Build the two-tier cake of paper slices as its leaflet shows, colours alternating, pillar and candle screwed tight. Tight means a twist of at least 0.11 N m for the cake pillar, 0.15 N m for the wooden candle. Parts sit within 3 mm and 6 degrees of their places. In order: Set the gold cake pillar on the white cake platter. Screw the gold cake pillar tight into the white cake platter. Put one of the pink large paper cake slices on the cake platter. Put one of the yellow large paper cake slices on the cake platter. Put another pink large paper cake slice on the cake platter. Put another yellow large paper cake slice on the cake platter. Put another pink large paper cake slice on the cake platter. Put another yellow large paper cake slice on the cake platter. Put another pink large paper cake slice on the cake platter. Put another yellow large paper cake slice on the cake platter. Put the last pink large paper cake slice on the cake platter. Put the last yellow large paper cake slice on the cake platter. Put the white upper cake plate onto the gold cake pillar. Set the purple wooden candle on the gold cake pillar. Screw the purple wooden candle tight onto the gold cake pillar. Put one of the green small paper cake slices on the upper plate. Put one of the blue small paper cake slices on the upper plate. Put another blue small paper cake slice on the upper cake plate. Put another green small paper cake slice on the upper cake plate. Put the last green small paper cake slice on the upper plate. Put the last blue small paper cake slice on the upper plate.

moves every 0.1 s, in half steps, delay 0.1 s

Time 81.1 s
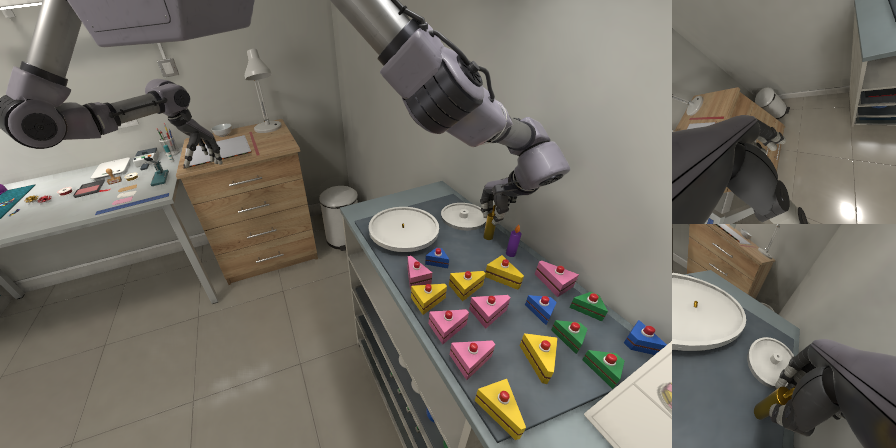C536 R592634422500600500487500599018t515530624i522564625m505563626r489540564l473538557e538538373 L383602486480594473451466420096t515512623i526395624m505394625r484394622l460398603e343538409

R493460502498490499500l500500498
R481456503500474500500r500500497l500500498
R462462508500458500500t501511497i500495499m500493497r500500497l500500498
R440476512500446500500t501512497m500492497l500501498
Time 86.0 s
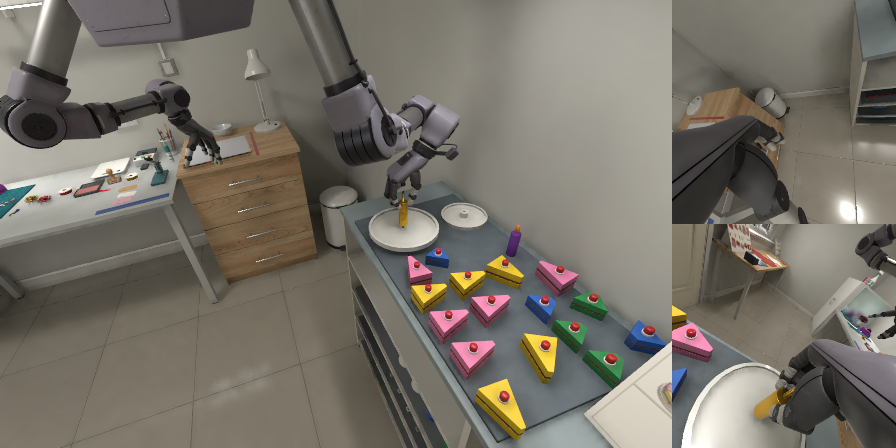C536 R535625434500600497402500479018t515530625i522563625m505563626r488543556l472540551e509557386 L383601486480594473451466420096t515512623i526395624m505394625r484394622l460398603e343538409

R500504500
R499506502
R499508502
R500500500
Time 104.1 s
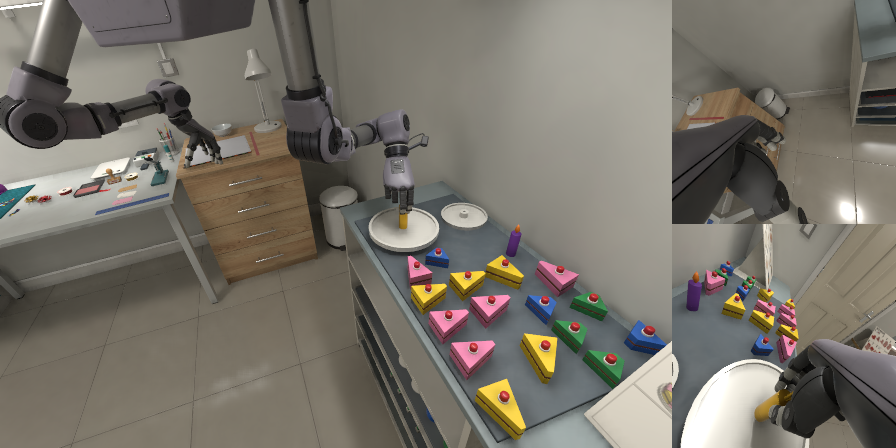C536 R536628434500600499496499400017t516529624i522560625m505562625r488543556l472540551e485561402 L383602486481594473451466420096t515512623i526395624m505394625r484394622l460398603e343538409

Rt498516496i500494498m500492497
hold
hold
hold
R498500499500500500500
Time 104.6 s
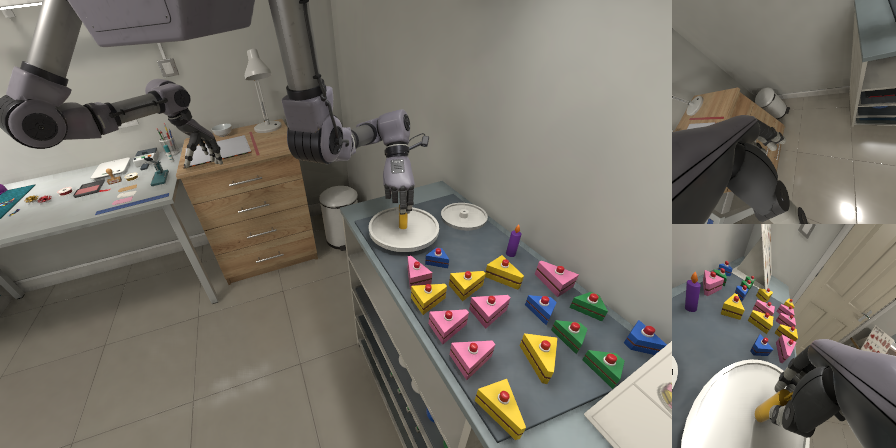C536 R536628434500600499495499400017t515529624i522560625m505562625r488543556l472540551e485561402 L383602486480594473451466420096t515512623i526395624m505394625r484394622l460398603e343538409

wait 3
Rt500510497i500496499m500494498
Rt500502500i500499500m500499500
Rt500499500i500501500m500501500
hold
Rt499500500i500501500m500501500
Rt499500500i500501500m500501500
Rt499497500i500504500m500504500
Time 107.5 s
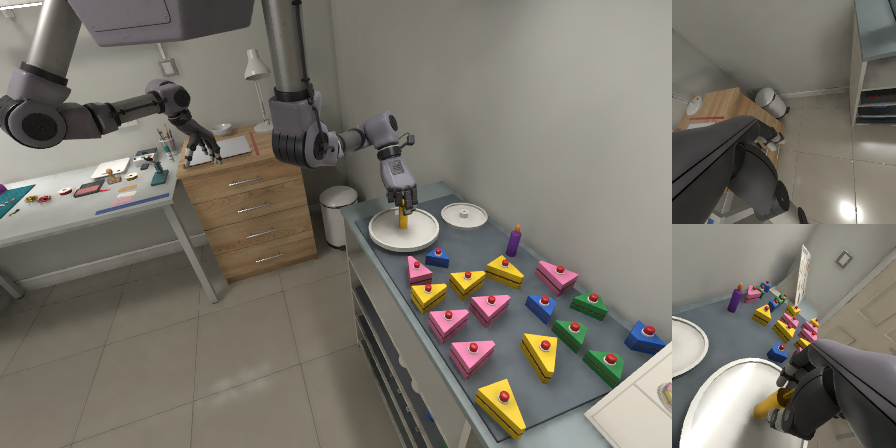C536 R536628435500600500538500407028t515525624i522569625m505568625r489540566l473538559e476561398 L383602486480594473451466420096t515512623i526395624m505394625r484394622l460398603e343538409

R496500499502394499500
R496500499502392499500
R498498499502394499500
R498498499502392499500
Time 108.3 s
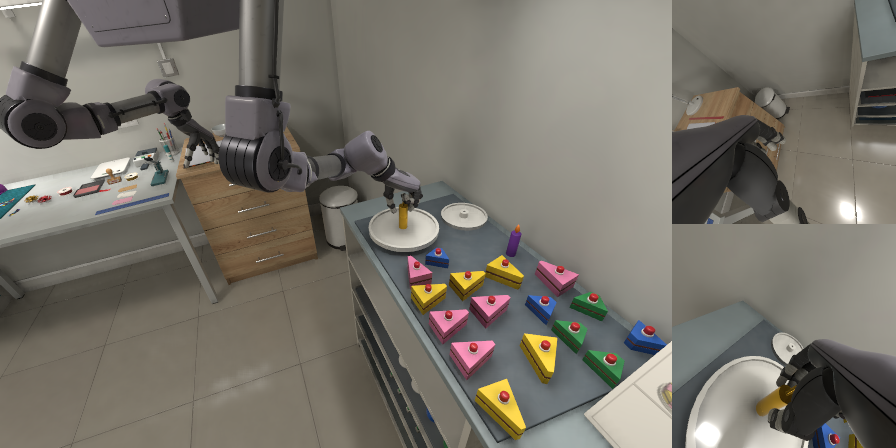C536 R534629435499600499592501540029t515525624i522569625m505569626r489540566l473538559e466553364 L383602486480594472451466420096t515512623i526395624m505394625r484394622l460398603e343538409

R501498498502404499500
R500500500502404501500
R502498501501398502500
R502498501501398502500
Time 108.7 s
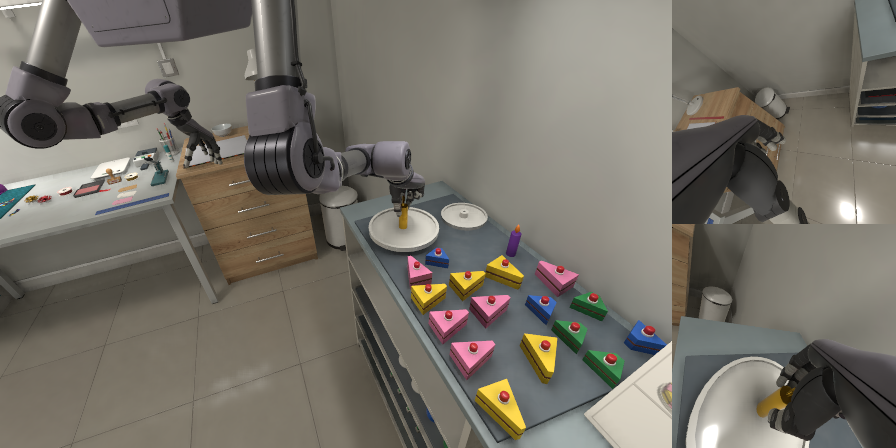C536 R534629434500600499539500592029t515525624i522569625m505569626r489540566l473538559e482549352 L383601486480594472451466420096t515512623i526395624m505394625r484394622l460398603e343538409

R502498501501394502500
R502498501501394502500
R502496501501394502500
R502496501501394502500
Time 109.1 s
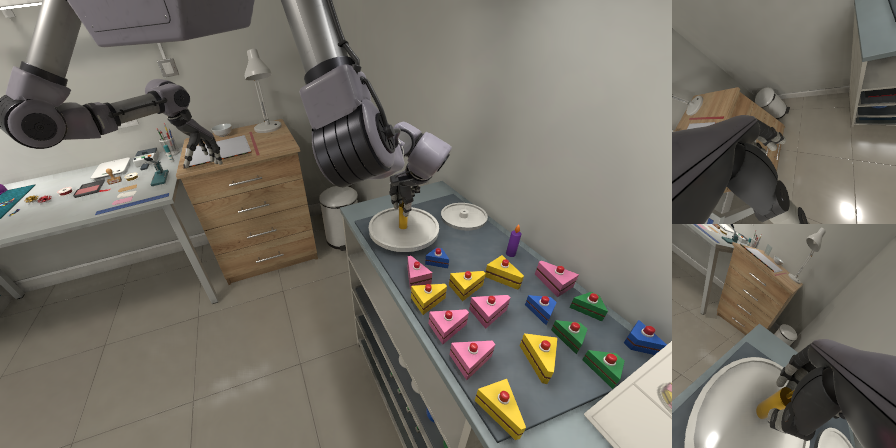C536 R534629434501600499463501593028t515525624i522569625m505568626r489540566l473538559e506546352 L383602486480594472451466420096t515512623i526395624m505394625r484394622l460398603e343538409

R502498501501392504500
R501498502499392504500
R501498502499394502500
R502498501499404502500
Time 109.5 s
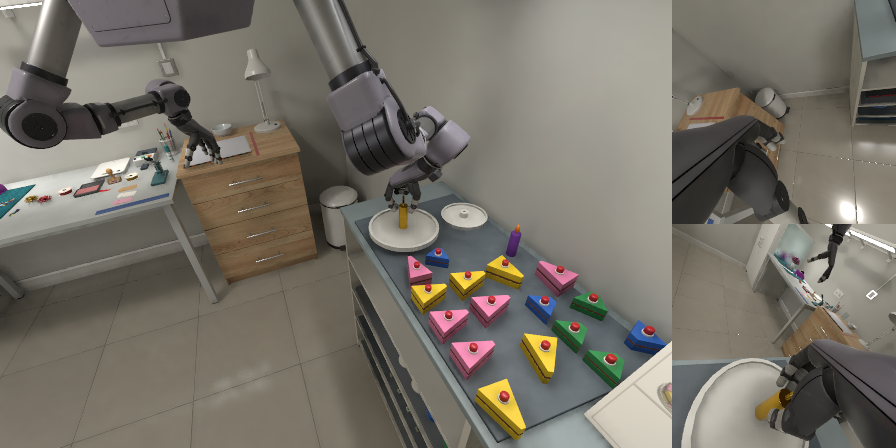C536 R535629434500600501407500537028t515525624i522569625m505568626r489540566l473538559e513551369 L383602486480594473451466420096t515512623i526395624m505394625r484394622l460398603e343538408

R500498500498414501500
R499498502498436499500
R499498502498458499500
R500500500498478499500
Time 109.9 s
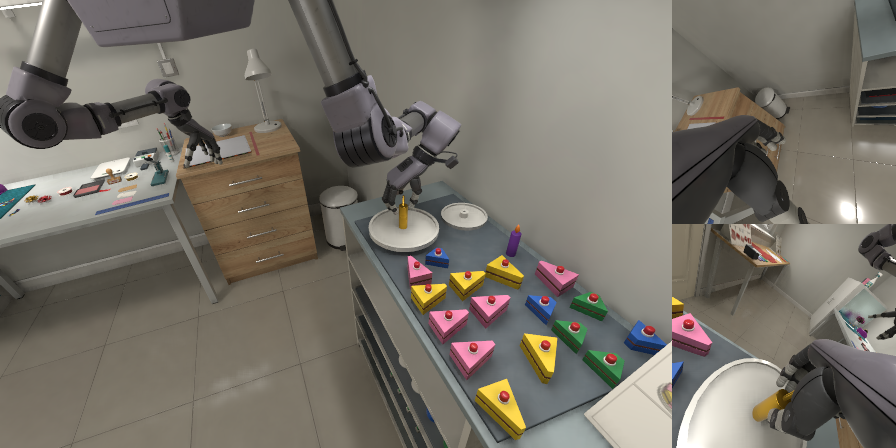C536 R535628434499600502403500475029t515525624i522569625m505568626r489540566l473538559e509557386 L383601486480594473451466420096t515512623i526395624m505394625r484394622l460398603e344538408

R500500500498492499500
hold
hold
Rm500499500
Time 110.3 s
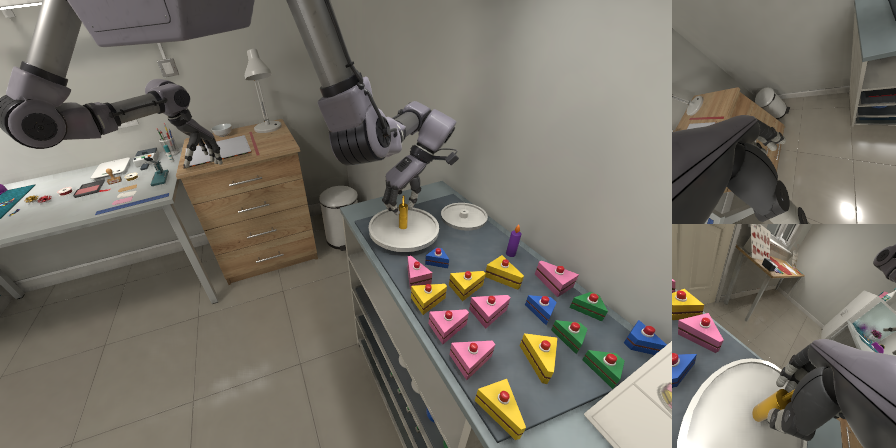C536 R535628434499600501406499466029t515525624i522569625m505568626r489540566l473538559e507558389 L383602486480594473451466420096t515512623i526395624m505394625r484394622l460398603e343538409

R500500500500502500500t500504500i500496500m500495500
R500500500500504500500t500505500m500494500
R500500500500504500500t500499500i500495500m500494500
R498500499500504500500t500499500i500495500m500494500
R498500499500510500500i500495500m500494500
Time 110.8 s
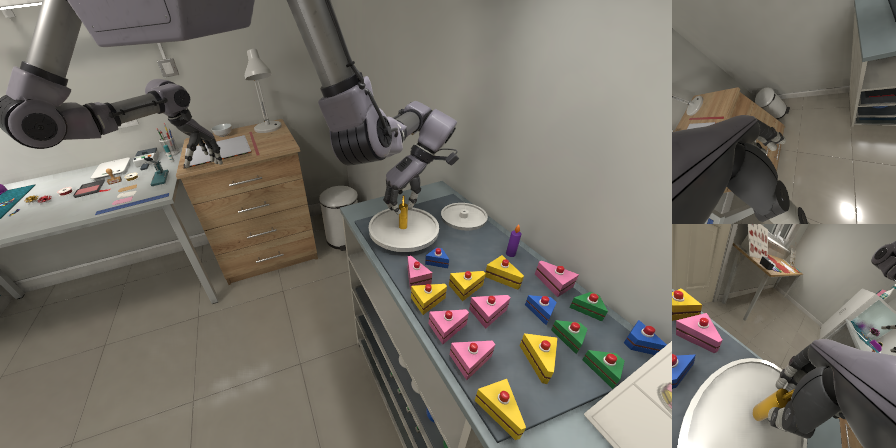C536 R535628434499600501405500468022t515526625i522565625m505563626r489540566l473538559e507557388 L383602486480594473451466420096t515512623i526395624m505394625r484394622l460398603e343538409

R500500500500532500500i500495500m500494500
R502500501500558500500i500495500m500499499
R502502499500584500500t500505499i500499499m500497498
R502502499500602500500t501511498i500497499m500494497r500500498l500500499
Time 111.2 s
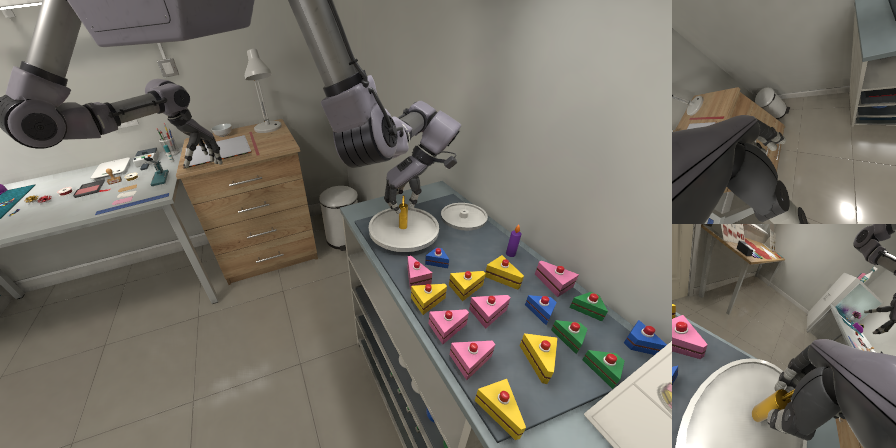C536 R534628434500600500400500491020t515524625i522560626m505559627r489540566l473538559e510556382 L383601486480594472451466420096t515512623i526395624m505394625r484394622l460398603e343538409

R502500501500610500500t502517496i500494498m500489496r500500497l500500497
R502498501502612501500t502518495i499492497m500488495
R501500498502612499500r500500497
R501500498502612499500r500500497l500500498
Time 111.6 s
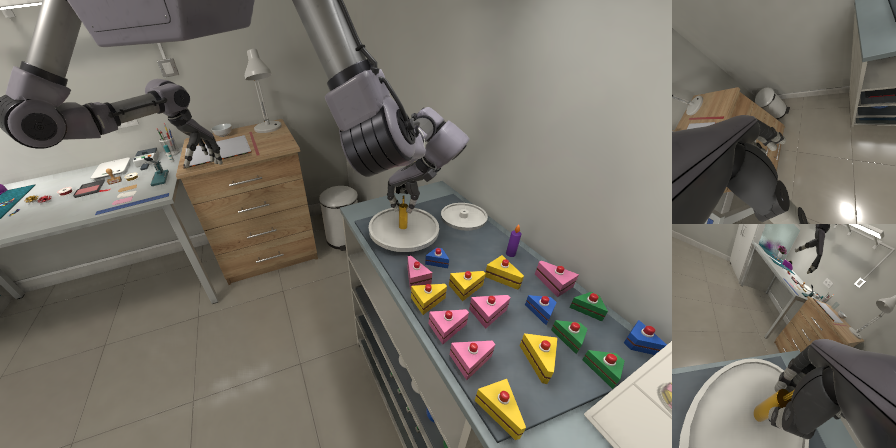C536 R534629435500600500423500564017t515527624i522560625m505560626r489540563l473538557e512549362 L383602486481594472451466420096t515512623i526395624m505394625r484394622l460398603e343538409

R501500498502610499500l500500498
R501500496501608498500t502516496r500500497l500500498
R499500496501606498500l500501498
R499500496501604498500m500487494r500501497l500501498
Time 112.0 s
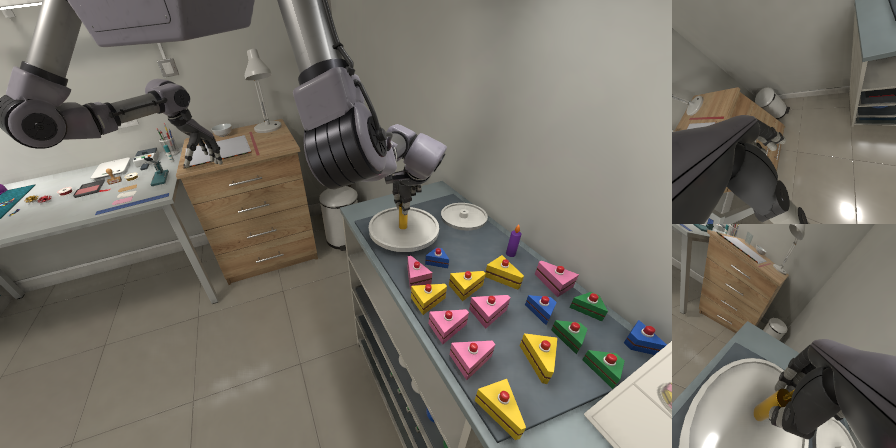C536 R535629435500600500495500600017t515528624i522560625m505560626r489540560l473538555e498547350 L383601486480594472451466420096t515512623i526395624m505394625r484394622l460398603e343538409

R497500495501598498500
R497500495499598498500t501515496i499491497r500501498l500501498
R497500495498600499500
R495500496498600499500
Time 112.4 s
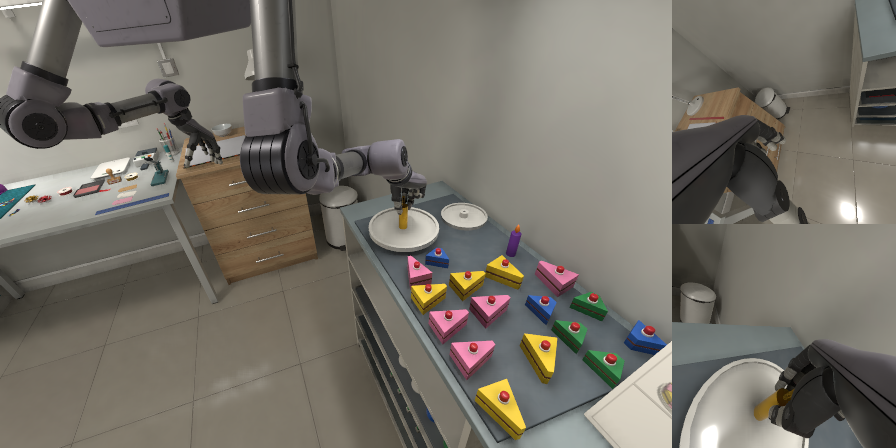C536 R535628435500600500566500575017t516528624i522561625m505560626r488541557l473539552e475551356 L383601486480594473451466420096t515512623i526395624m505394625r484394622l460398603e343538409

R495500496498606499500t500514496r500502499l500501499
R497502497498610499500
R497502497496608499500
R495500496496610499500
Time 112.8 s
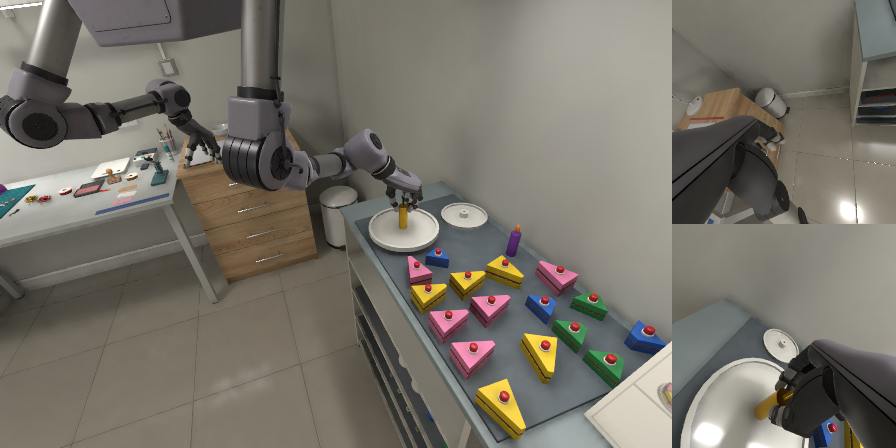C536 R535628435499600501600501506017t516528624i522561625m505560626r488543556l472540551e464555371 L383602486480594473451466420096t515512623i526395624m505394625r484394622l460398603e343538409

R494500498498612501500
R494500498498612501500
R494500498498610501500
R494500498498612501500
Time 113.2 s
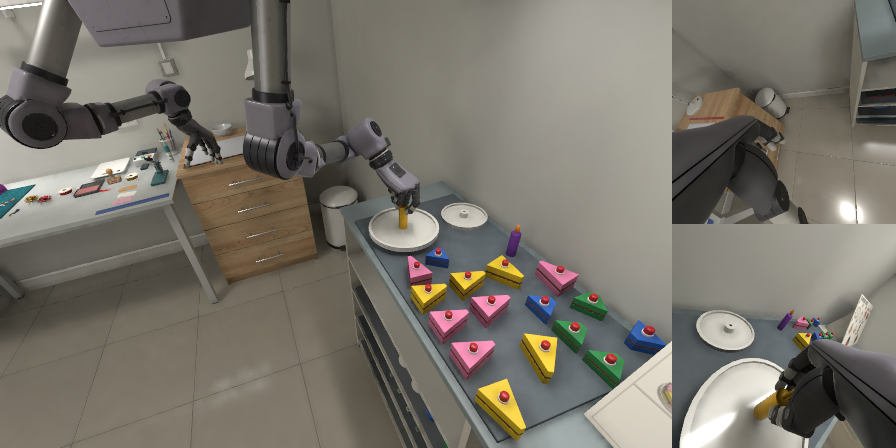C536 R536628435500600501573501431017t516528624i522561625m505560626r488543556l472540551e469559389 L383602486480594473451466420096t515512623i526395624m505394625r484394622l460398603e343538409

R494500498497602503500
R496500501497578503500
R496500501498552501500
R496500501499526502500
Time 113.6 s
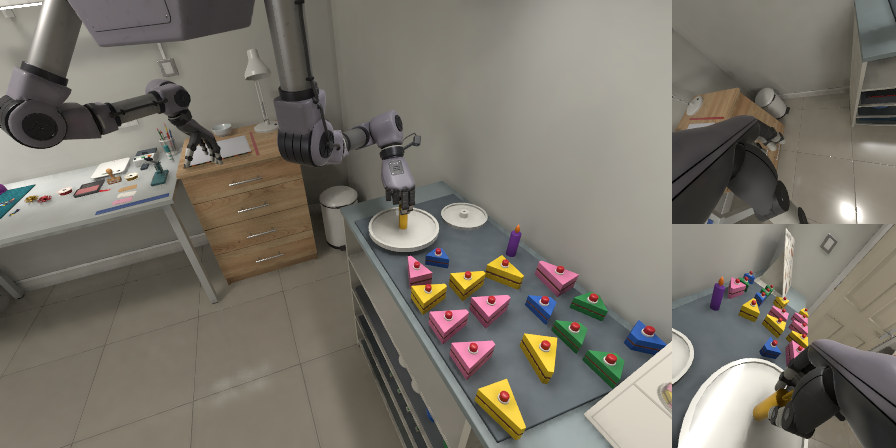C536 R535629434500600500508500400017t516528624i522560625m505559626r488543556l472540551e482561400 L383602486481594473451466420096t515512623i526395624m505394625r484394622l460398603e343538409

hold
hold
Rt500513497i500494498m500491496
R496500501499496502500t500505499i500498499m500496498
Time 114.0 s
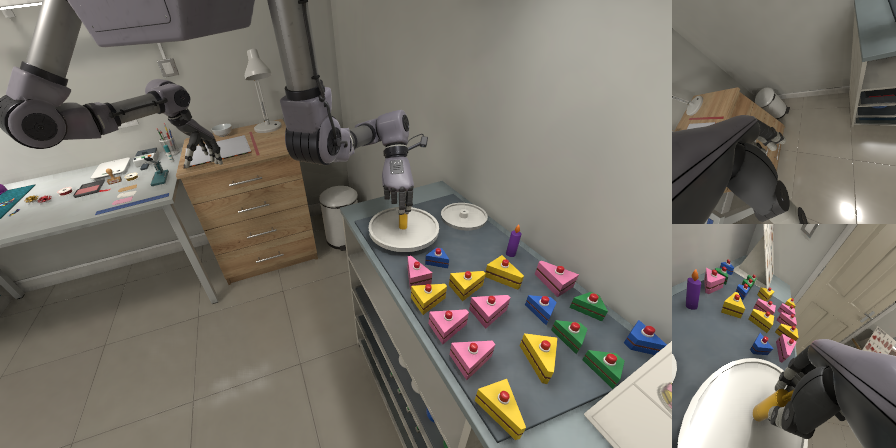C536 R535629434500600500497500400017t516527624i522560625m505559626r488543556l472540551e484561401 L383602486480594472451466420096t515512623i526395624m505394625r484394622l460398603e343538409

R498500501499494502500t500499500i500501500m500501500
R498500501500488500500
R498500501500468500500t500499500i500501500m500501500
R498500501500444500500t500499500
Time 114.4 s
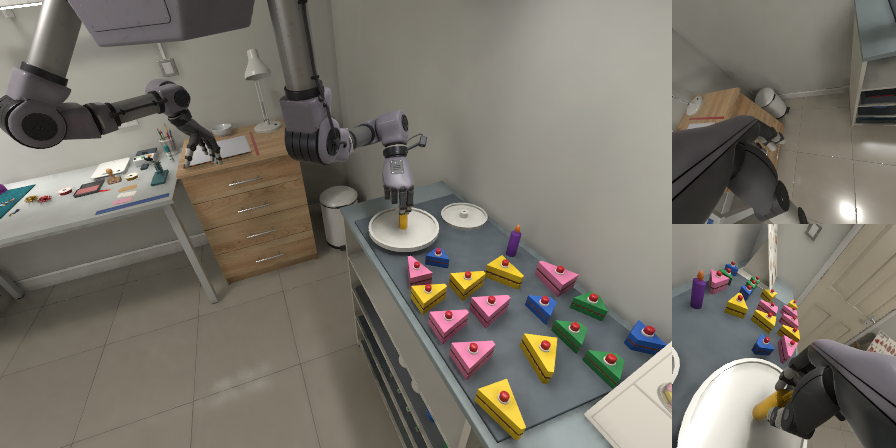C536 R535628434499600500501500400020t516526625i522562625m505561626r488543556l472540551e483561401 L383602486480594473451466420096t515512623i526395624m505394625r484394622l460398603e343538409

R498500501500418500500t500497500i500502500m500502500
R499500502502402499500t500496500i501505500m500506500r500499502l500499502
R499500502502396499500t499498500i501506500m500508499r500498506l500499504
R500500500501394498500t499501500m500506499r500497507l500499504
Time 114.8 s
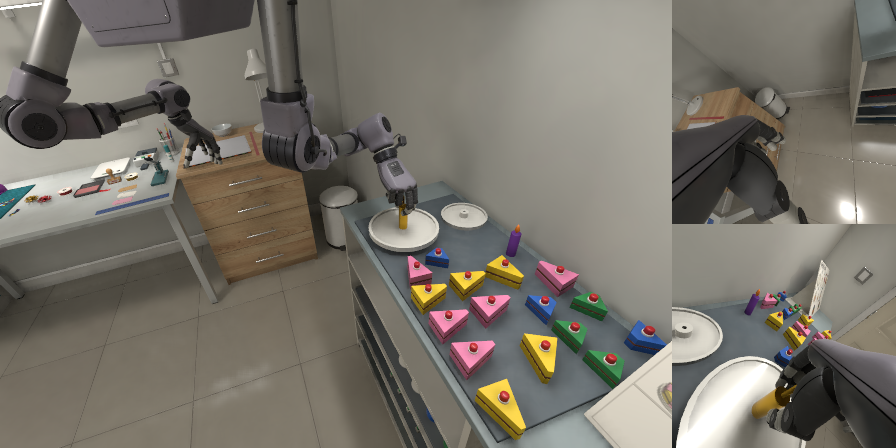C536 R535629435499600500555501416026t516523624i522565625m505563626r488543556l472540551e472560394 L383602486480594472451466420096t515512623i526395624m505394625r484394622l460398603e343538409

R500500500501394498500i500501500r500498506l500499505
R500498500502392499500t500502500r500499505l500499504
R498498499502390499500l500499504
R499498498502394499500t500501500m500499500l500499502
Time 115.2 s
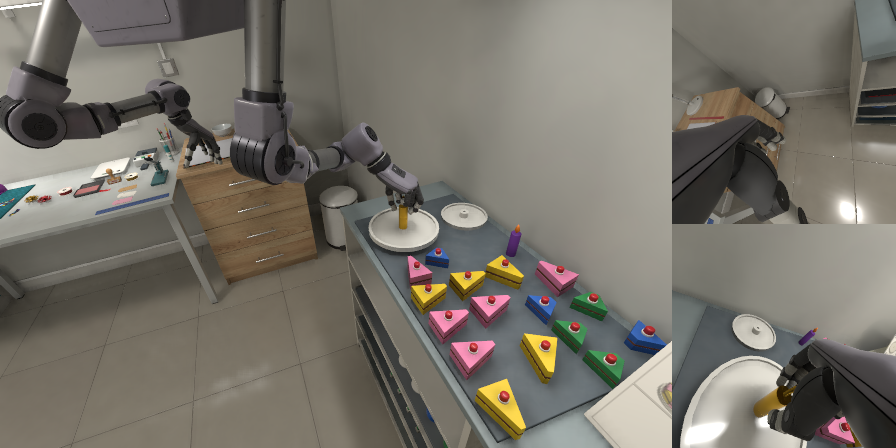C536 R535629435499600499598501482030t515524624i522569625m505569625r489540564l473539557e464556377 L383602486480594472451466420096t515512623i526395624m505394625r484394622l460398603e343538409

R501498498502394499500
R501498498502394501500
R500498500502396501500
R502498501504402501500
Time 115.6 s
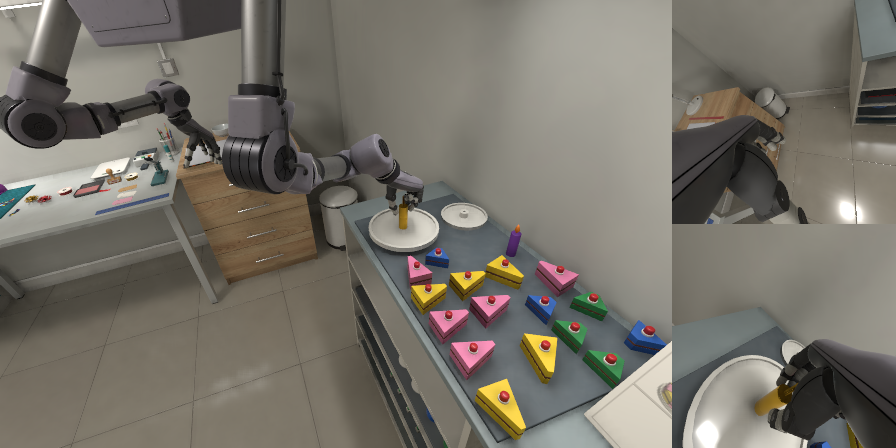C536 R534629434499600498582501558028t515525624i522569625m505568625r489540566l473538559e469552360 L383602486480594472451466420096t515512623i526395624m505394625r484394622l460398603e343538409

R502498501504402501500
R502498499502400501500
R502498501502398501500
R502496501501396502500
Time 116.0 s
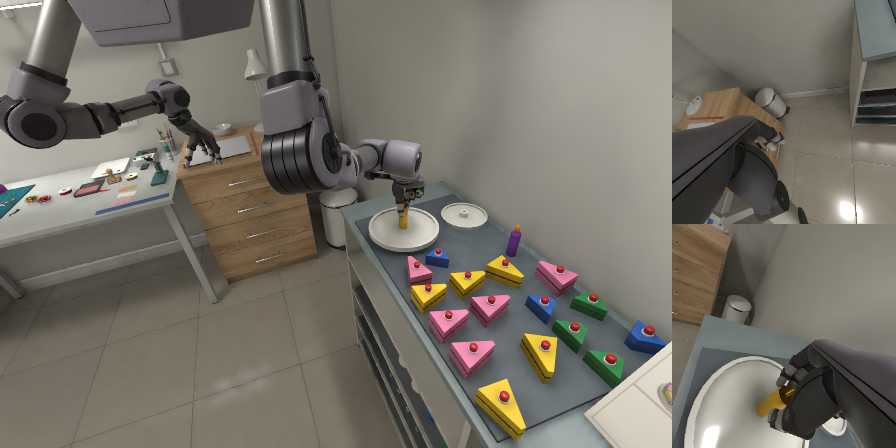C536 R534629434500600499521501598028t515525624i522568625m505568625r489540566l473538559e488548350 L383602486480594472451466420096t515512623i526395624m505394625r484394622l460398603e343538409

R502496501501392502500
R502498501501394502500
R502498501501392502500
R502498501499392502500
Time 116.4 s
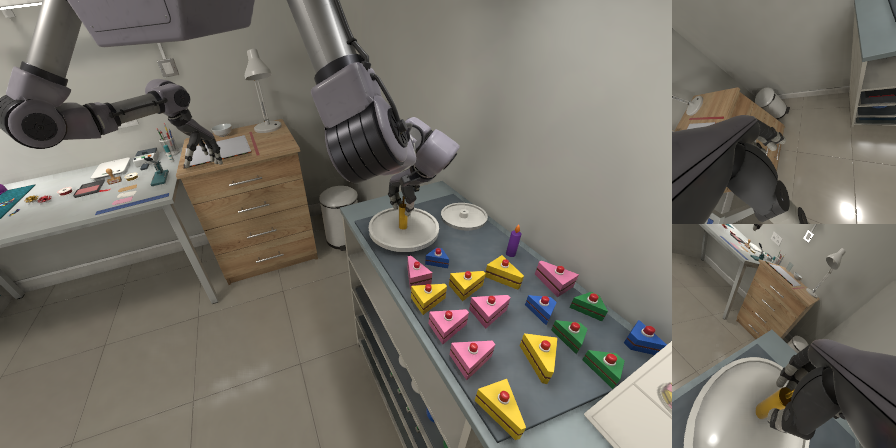C536 R534629434501600500445501584028t515525624i522568625m505568625r489540566l473538559e509546355 L383602486480594473451466420096t515512623i526395624m505394625r484394622l460398603e343538409

R501498502499394502500
R501498502499394502500
R504498501498400501500
R501498502498412501500
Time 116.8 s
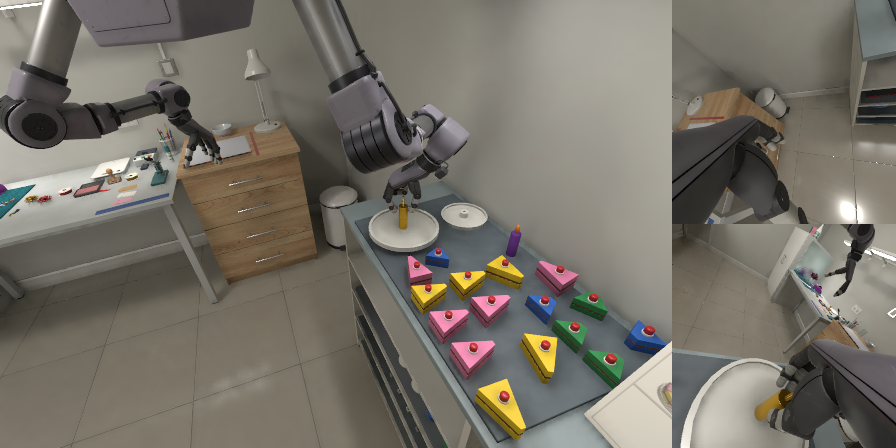C536 R535629434500600501402500519028t515525624i522568625m505568625r489540566l473538559e513553374 L383602486480594473451466420096t515512623i526395624m505394625r484394622l460398603e343538408

R499498502498434499500
R499498502498458499500
R500500500498478499500
R502500501498492499500
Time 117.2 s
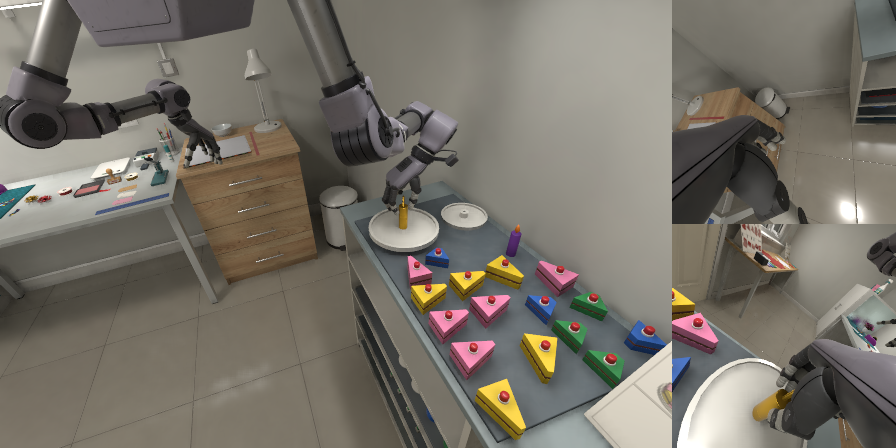C536 R535628434499600501405500469028t515525625i522568625m505568625r489540566l473538559e508557388 L383602486480594473451466420096t515512623i526395624m505394625r484394622l460398603e343538409

R500500500
R500500500
Rt500501500i500499500m500499500
Rt500505500i500496500m500496500
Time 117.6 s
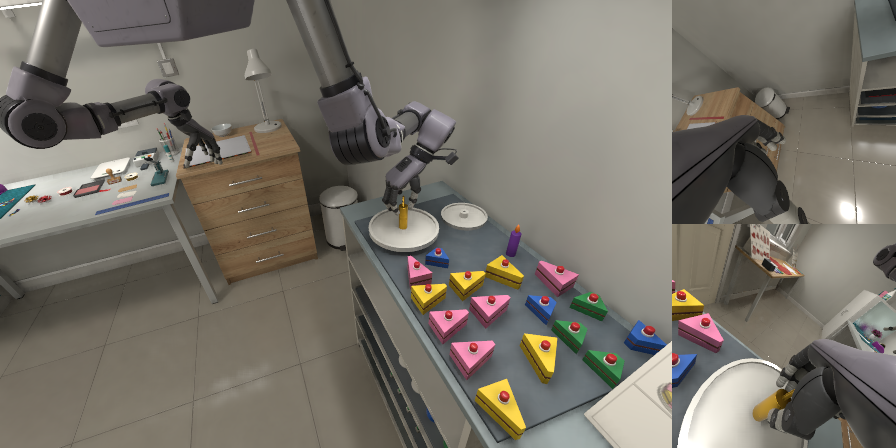C536 R535628434500600500406500466028t515525625i522568625m505568625r489540566l473538559e507558389 L383602486480594473451466420096t515512623i526395624m505394625r484394622l460398603e343538409

R502500501500502500500i500495500m500495500
R500502500500504500500t500501500i500495500m500495500
R498502499500504500500i500495500m500495500
R498500499500504500500i500495500m500495500
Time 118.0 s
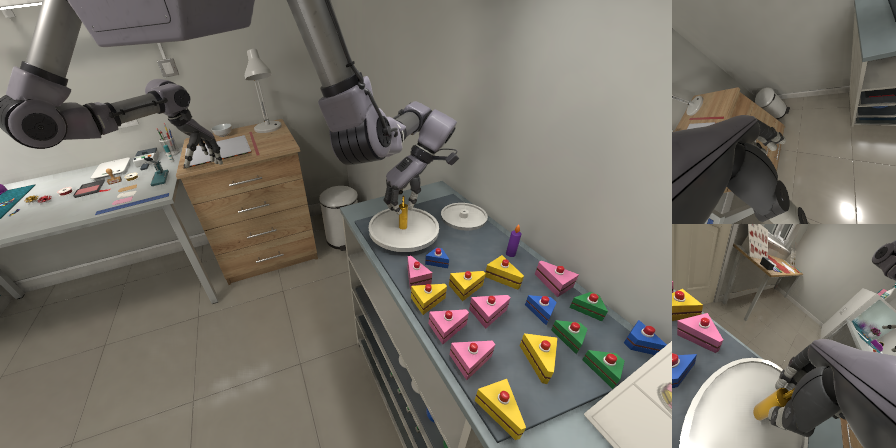C536 R535629434500600500405500467021t515527625i522563625m505563625r489540566l473538559e507558389 L383602486480594473451466420096t515512623i526395624m505394625r484394622l460398603e343538409

R500500500500508500500i499495500m500497500
R500500500500526500500t501507499i500498499m500498499
R501500498500548500500t501514497i500496498m500496498r500501498l500500498
R502500499500574500500t502520494i500493497m500493496r500500497
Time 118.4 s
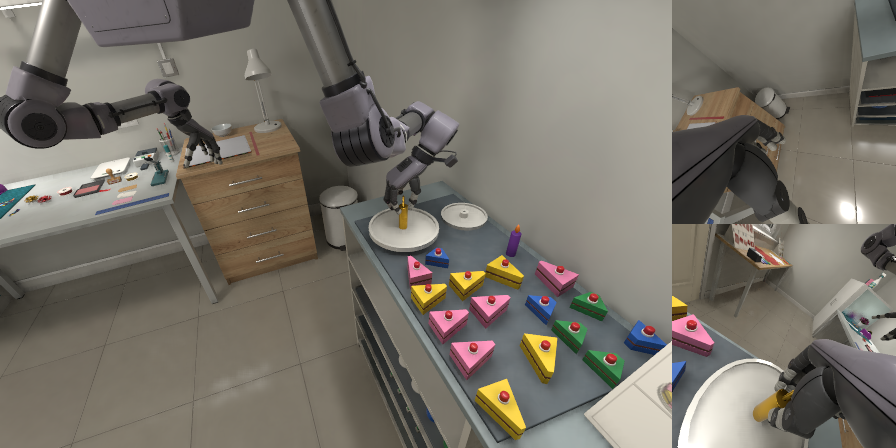C536 R535629434500600500402500481019t515526625i522561626m505561626r489540566l473538559e508557386 L383602486480594472451466420096t515512623i526395624m505394625r484394622l460398603e343538409

R501500498500598500500m500492496l500500497
R499500498502606501500t503518495i499491497m500490496r500500497
R499500498502610501500i499490497r500500497l500500498
R501500498502610501500l500500498
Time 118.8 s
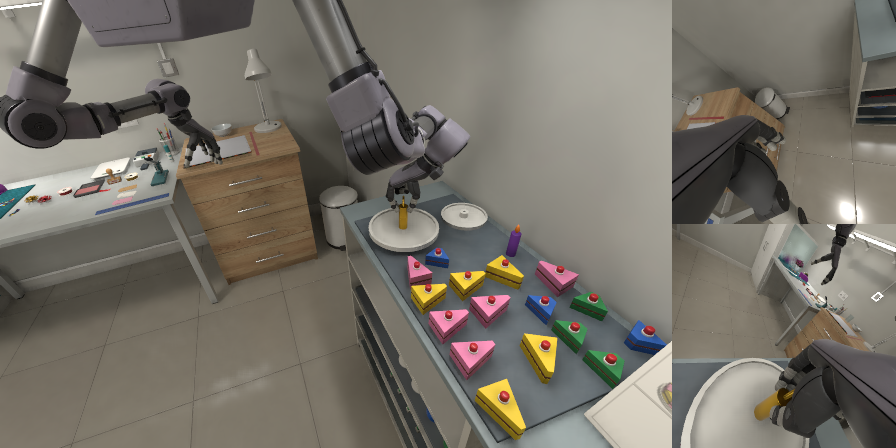C536 R535629434500600499415500552017t514529624i522561625m505562625r489540562l473538556e513551368 L383602486481594472451466420096t515512623i526395624m505394625r484394622l460398603e343538409

R501500498502608499500r500500497l500500498
R499500498501612498500
R499500498501612498500r500501497l500501498
R499500498501608498500
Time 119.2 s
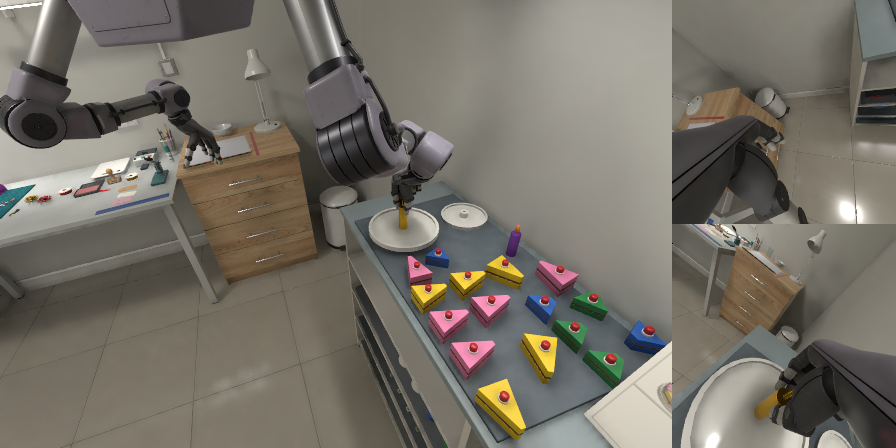C536 R535629435500600499480501598017t515529624i522562626m505562626r489540559l473538554e505546351 L383602486480594472451466420096t515512623i526395624m505394625r484394622l460398603e343538409

R499500496501604498500
R499500496501600498500t502516495m500489495r500501499l500501498
R499500498499596498500
R499500498499596498500
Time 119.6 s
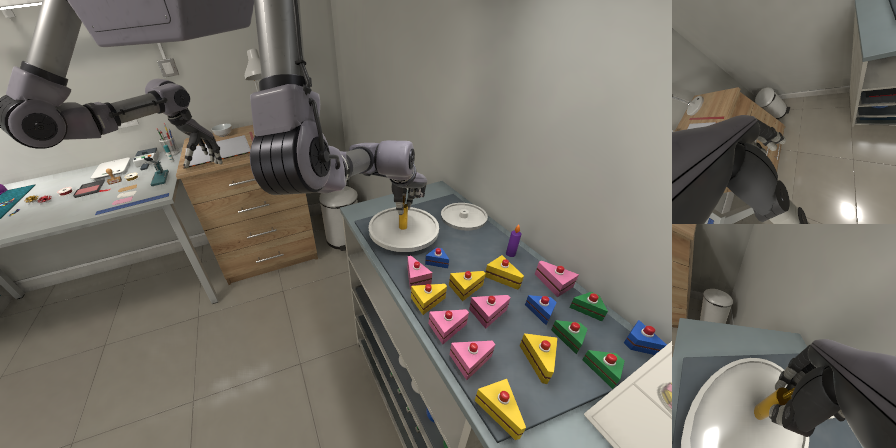C536 R535629435499600500554500584017t515530624i522562626m505562626r488542557l472539552e481549352 L383601486480594473451466420096t515512623i526395624m505394625r484394622l460398603e343538409

R499500498499600498500r500501499l500501500
R499502496497604497500
R499502498496606499500
R499500498498610499500
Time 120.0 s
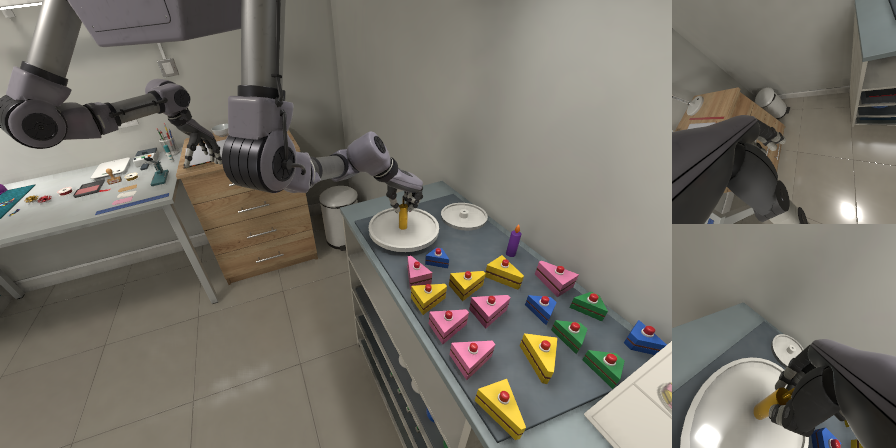C536 R535629435499600500597501523017t516530624i522562626m505561625r488543556l472540551e466553365 L383601486480594473451466420096t515512623i526395624m505394625r484394622l460398603e343538409

R499502496498612499500
R499502498496610499500
R499502498496610501500
R499502498498608501500
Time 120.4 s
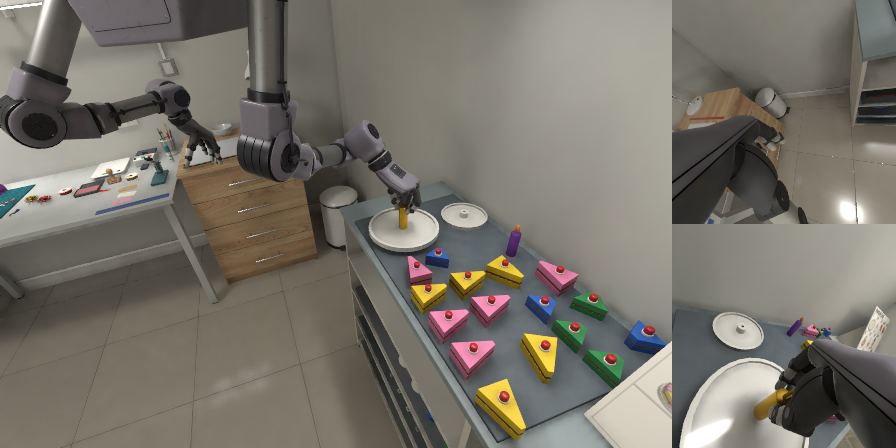C536 R535629435500600501582500443017t516529624i522561625m505561625r488543556l472540551e466558384 L383601486480594473451466420096t515512623i526395624m505394625r484394622l460398603e343538409

R497502497498610501500
R497502497498604501500
R498500499497586503500
R498500499497562503500t500518495m500491497
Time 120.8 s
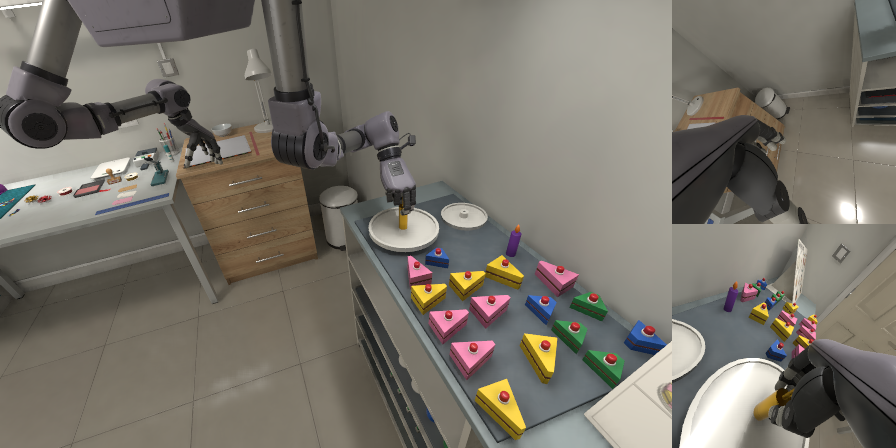C536 R535629434501600501518501402017t515528624i522561625m505560625r488543556l472540551e478561398 L383602486480594473451466420096t515512623i526395624m505394625r484394622l460398603e343538409

R498500499498534501500
hold
hold
Rt502517495i499491497
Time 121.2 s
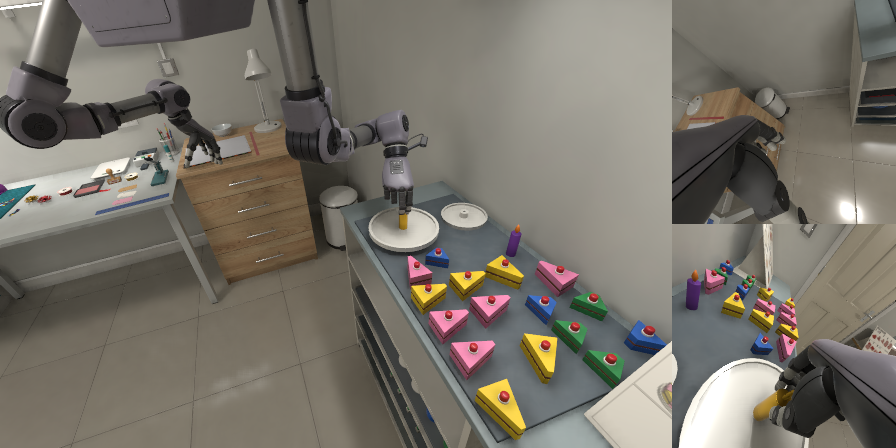C536 R536629434500600500496500400017t514528624i522561625m505560626r488543556l472540551e484561401 L383602486480594473451466420096t515512623i526395624m505394625r484394622l460398603e343538409

Rt501508498i500496499m500496498
R498502499500496500500t500499500i500501500m500499500
R498500499500494500500m500501500
R498500501500488500500i500501500m500501500
R498500501500468500500t499500500i500501500m500502500
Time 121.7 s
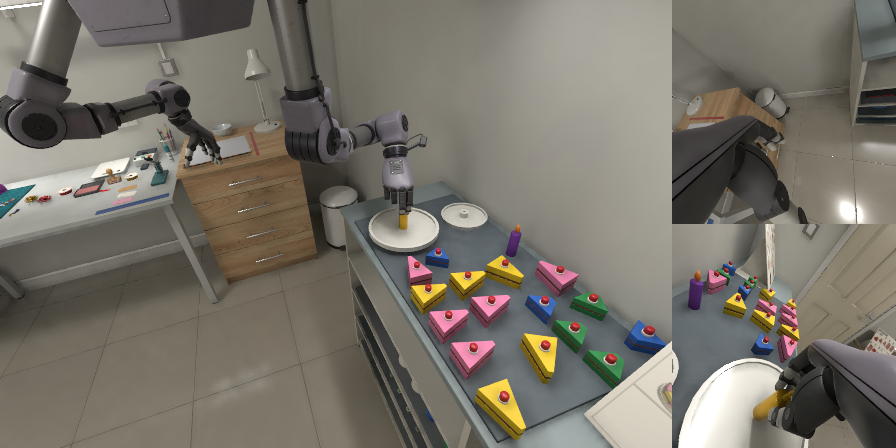C536 R535629434500600500498500400020t515526625i522562626m505561626r488543556l472540551e484561401 L383602486480594473451466420096t515512623i526395624m505394625r484394622l460398603e343538409

R498500499500444500500t500499500i500501500m500502500
R500502500502420501500t500495500i501505500m500506500r500500501l500500501
R500502500502402501500t500497500i501506500m500506500r500499505l500499504
R500500500501396498500t500499500l501498505
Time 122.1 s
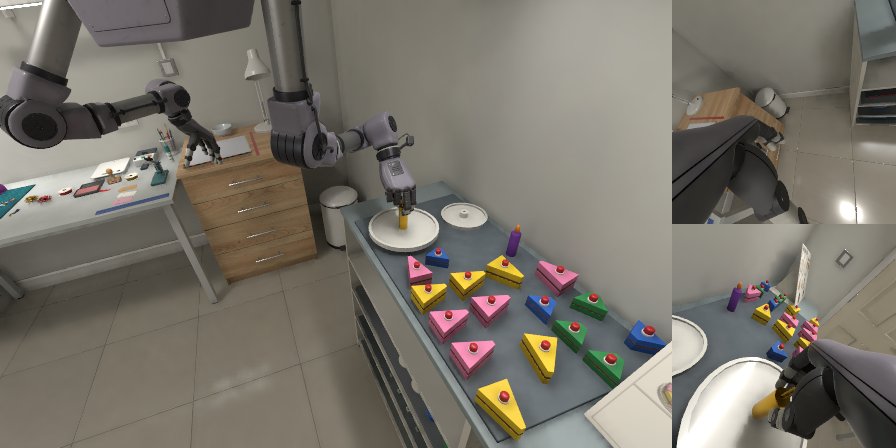C536 R535629434499600500538500407024t514525625i522565626m505564626r488543556l472540551e476561397 L383602486480594473451466420096t515512623i526395624m505394625r484394622l460398603e343538409

R500500500501396498500t500502500i500502500r500499505l501498506
R500498500501394498500r500499505
R500498500502392499500i500499500r500499505l500499503
R500498500502392499500r500499504
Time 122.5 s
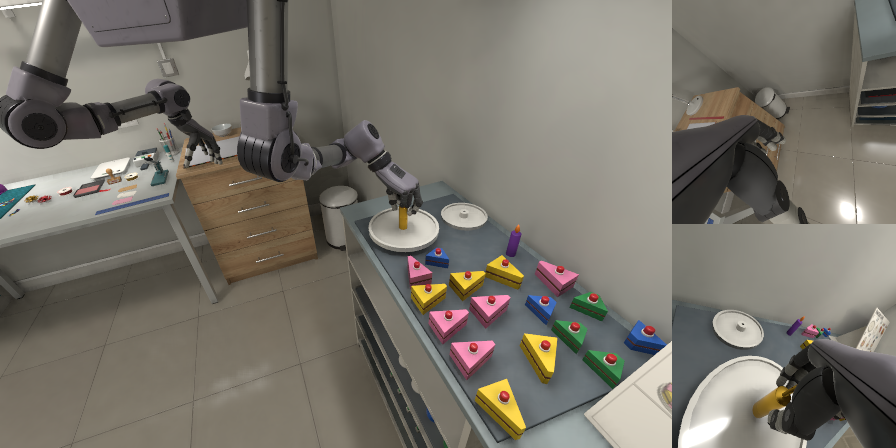C536 R535629434499600499592500461030t514524625i522569626m505569626r489541562l473538558e465558382 L383602486480594472451466420096t515512623i526395624m505394625r484394622l460398603e343538409

R502498501502392499500l500500501
R500498500502396501500
R500498500502392501500
R502498501504398501500
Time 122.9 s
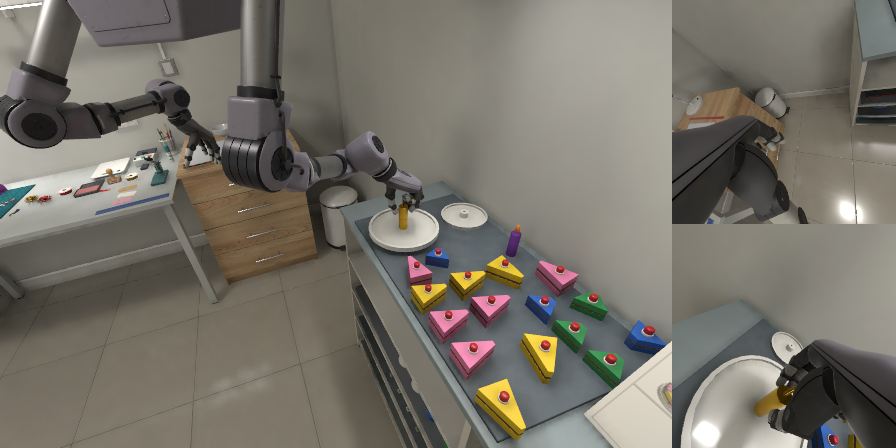C536 R535629435499600498592501540029t514525625i522568626m505569626r489540566l473537559e467553364 L383602486480594472451466420096t515512623i526395624m505394625r484394622l460398603e343538409

R502498501504402501500
R502498499502402501500
R501498498502400501500
R500496500501398502500
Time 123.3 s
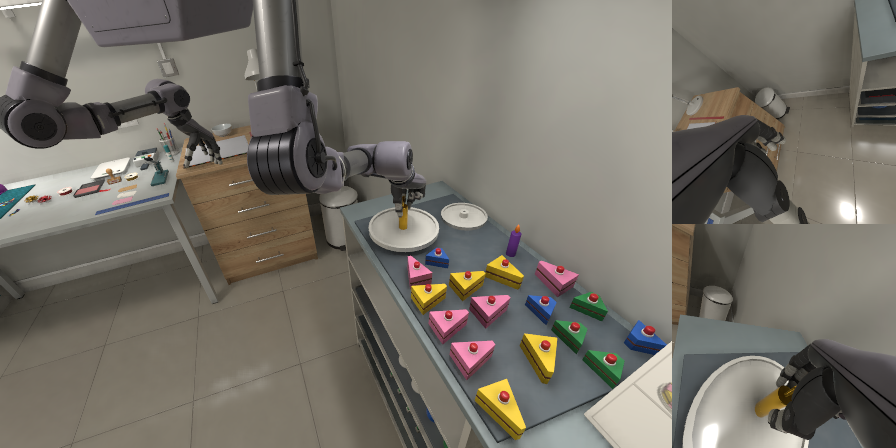C536 R535629434500600499539501592029t514525625i522568626m505569626r489540566l473538559e483549352 L383602486480594472451466420096t515512623i526395624m505394625r484394622l460398603e343538409

R502496501501394502500
R504496501501394502500
R501498502501392502500
R501498502501394504500
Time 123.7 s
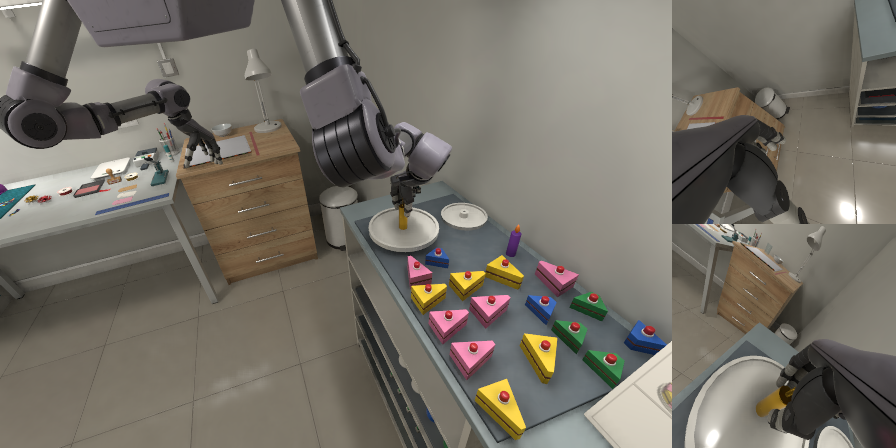C536 R535629434501600499462501593029t514525625i522568626m505569626r489540566l473538559e506546352 L383602486480594472451466420096t515512623i526395624m505394625r484394622l460398603e343538409

R501498502499394504500
R503498503499396502500
R501498502499394502500
R502498501498402501500
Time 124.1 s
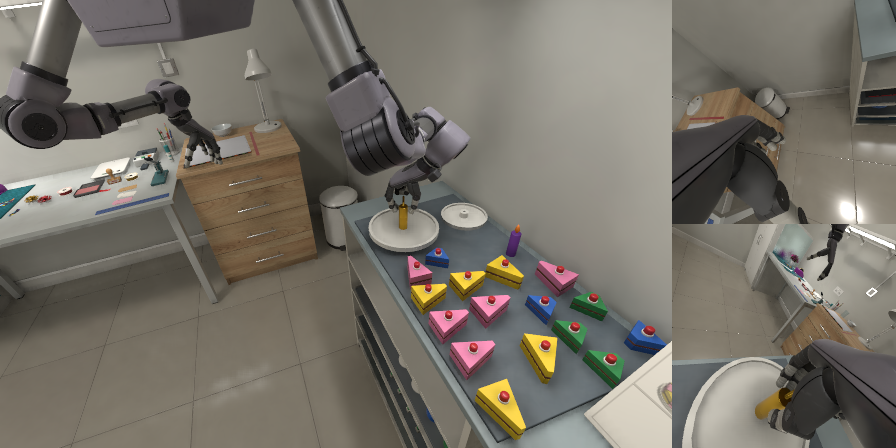C536 R535629434501600501408501538029t514525625i522568626m505569626r489540566l473538559e513551369 L383602486480594473451466420096t515512623i526395624m505394625r484394622l460398603e343538408

R501498502498412501500
R501498502498434501500
R501498502498458501500
R502500499498478499500
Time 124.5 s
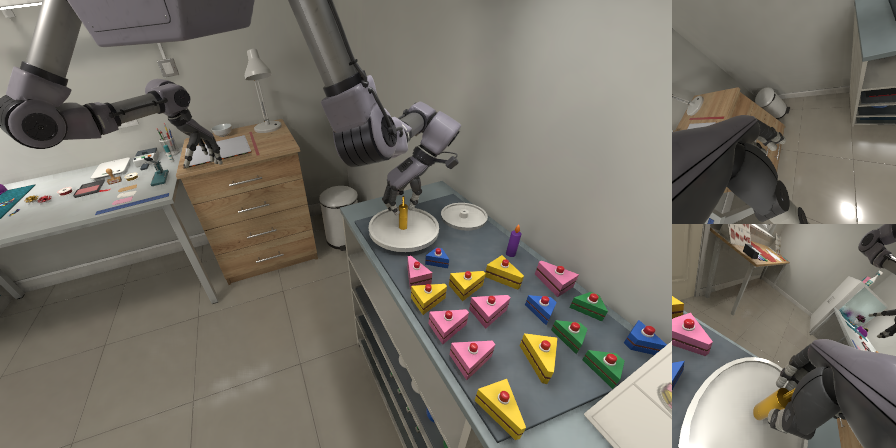C536 R535629434500600501403500476029t514525625i522568626m505569626r489540566l473538559e509557386 L383601486480594473451466420096t515512623i526395624m505394625r484394622l460398603e344538409

hold
R500500500498498499500
hold
Rt501502500i500498500m500498500
